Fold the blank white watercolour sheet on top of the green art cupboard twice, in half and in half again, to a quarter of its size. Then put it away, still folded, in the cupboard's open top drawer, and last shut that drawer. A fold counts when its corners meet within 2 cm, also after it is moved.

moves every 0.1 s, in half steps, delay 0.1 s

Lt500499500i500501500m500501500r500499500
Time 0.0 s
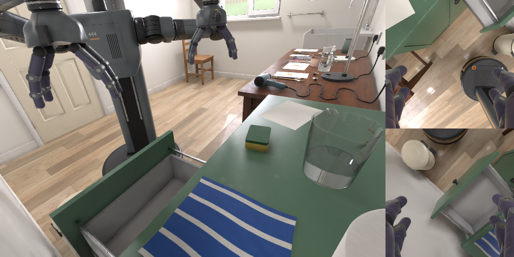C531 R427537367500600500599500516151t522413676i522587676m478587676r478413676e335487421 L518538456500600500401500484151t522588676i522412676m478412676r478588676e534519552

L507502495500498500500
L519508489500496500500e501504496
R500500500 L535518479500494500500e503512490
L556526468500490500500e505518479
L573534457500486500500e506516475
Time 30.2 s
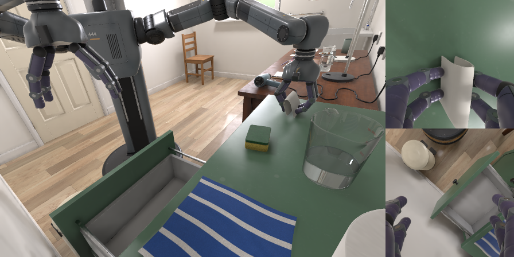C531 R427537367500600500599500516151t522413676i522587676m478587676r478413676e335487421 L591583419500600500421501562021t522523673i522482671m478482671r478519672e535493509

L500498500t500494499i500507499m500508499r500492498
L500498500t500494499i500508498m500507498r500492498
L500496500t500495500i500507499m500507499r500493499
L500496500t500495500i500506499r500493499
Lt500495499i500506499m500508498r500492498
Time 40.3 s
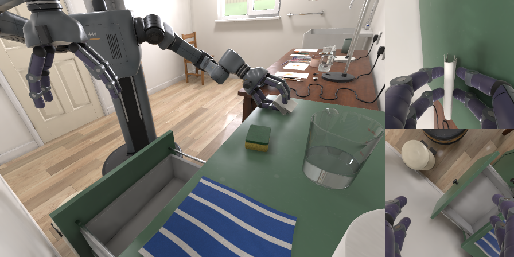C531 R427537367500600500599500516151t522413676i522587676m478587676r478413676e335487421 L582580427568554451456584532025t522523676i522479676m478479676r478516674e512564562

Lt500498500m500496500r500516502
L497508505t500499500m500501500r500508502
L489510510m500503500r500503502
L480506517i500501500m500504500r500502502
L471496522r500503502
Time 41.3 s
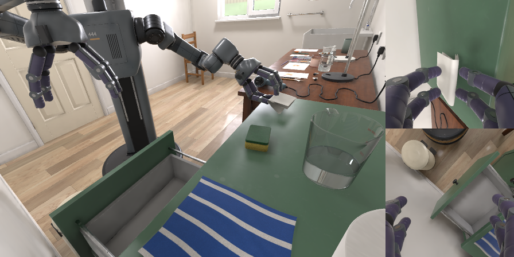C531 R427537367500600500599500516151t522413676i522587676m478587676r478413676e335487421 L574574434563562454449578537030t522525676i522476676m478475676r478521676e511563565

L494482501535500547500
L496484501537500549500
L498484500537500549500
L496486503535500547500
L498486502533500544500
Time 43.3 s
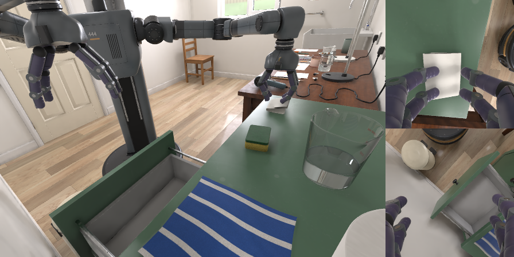C531 R427537367500600500599500516151t522413676i522587676m478587676r478413676e335487421 L579577433500600500414500551038t522528676i522471676m478471676r478528676e538520533

L502528498
L498522500
L494522503
L494526503r500501501
L496526503t501502501m500501500e499510506
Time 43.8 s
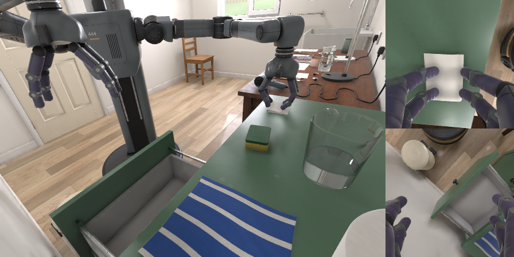C531 R427537367500600500599500516151t522413676i522587676m478587676r478413676e335487421 L579583432500600500414500551036t522527675i522471676m478470676r478527675e538519532

Lt501504502r500502502
L498524502m500502500r500503502
L500524502t501505503i500501500m500503500r500504502
Lt501506503
Lt500503502i500502500m500504500r500502502
Lt500498500i500506499m500507499r500495500
Lt500494499i500512497m500512497r500490498
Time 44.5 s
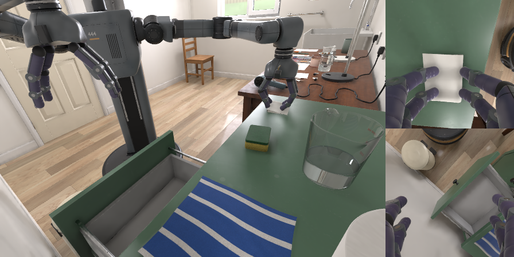C531 R426537367500600500599500516151t522413676i522587676m478587676r478413676e335487421 L579584432500600500414500551036t522526675i522471676m478470676r478527675e538519533

L498522502t500493498i500513496m500514496r500488497
Lt500494499i500508498m500512497r500491498
Lt500497499i500506498m500505498r500494499
Lt500498500i500505499m500501500r500496500
Lm500501500r500495500
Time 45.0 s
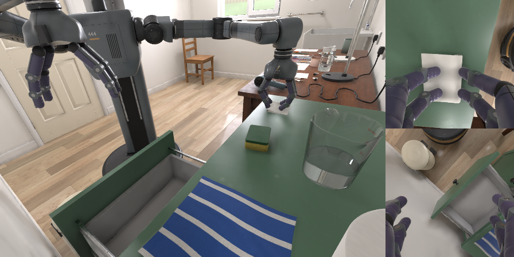C531 R426537367500600500599500516151t522413676i522587676m478587676r478413676e335487421 L579584432500600500414500551031t522524675i522474675m478478674r478525674e538519533

L502520500t500494499i500511497m500506499r500490498
L502522500t500491497i500515495m500510497r500486496
Li500516495m500511497
Lt500492498
Li500515496m500505499r500487497
Lr500488497
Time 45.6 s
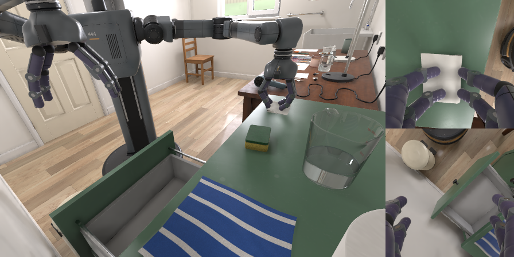C531 R426537367500600500599500516151t522413676i522587676m478587676r478413676e335487421 L579584432500600500414501551030t522523674i522473675m478484672r478524674e538519533

L502504500i500514496m500501500
Lt500496499i500511497m500497501r500492499
L502506502t500504501i500499500m500491502r500503501
L499488504t500510503i500490503m500488504r500509503
L500472502t500511503i500488503m500487504r500511503
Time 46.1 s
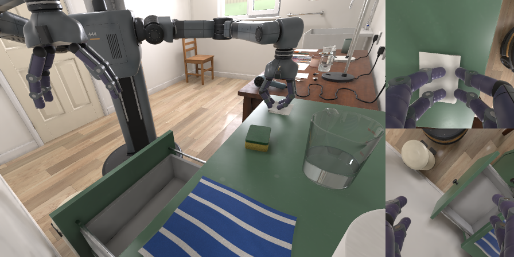C531 R427537367500600500599500516151t522413676i522587676m478587676r478413676e335487421 L579584432500600500414500551015t522518673i522483673m478485673r478517673e538520533

L504462497i500490503m500489503
L507462495t500502500i500496501m500492501r500503500
L507470495i500499500m500498500r500501500
L506480497i500501500m500501500
L504490497
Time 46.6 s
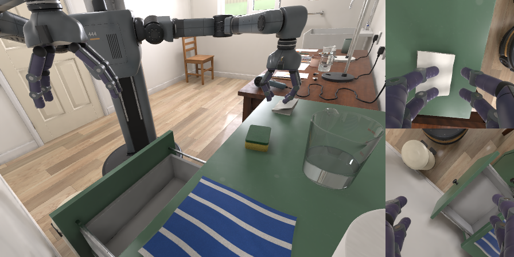C531 R427537367500600500599500516151t522413676i522587676m478587676r478413676e335487421 L580576431500600500414500551038t522528676i522471676m478469676r478528676e538516532

Li500501500
hold
hold
L506502497500504500500t500501500i500499500m500499500r500502500
L515504492500510502500
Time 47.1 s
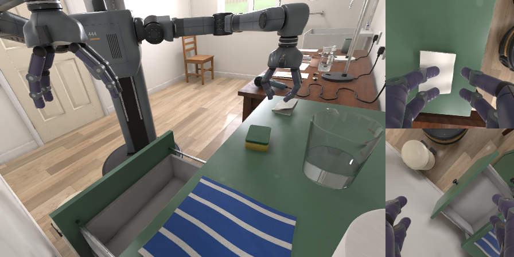C531 R427537367500600500599500516151t522413676i522587676m478587676r478413676e335487421 L581575431500600500414500551037t522528676i522472676m478471676r478528676e539514531

L522510487502514502500
L522516485502514502500
L516526488500510502500
L511532492
L506532497
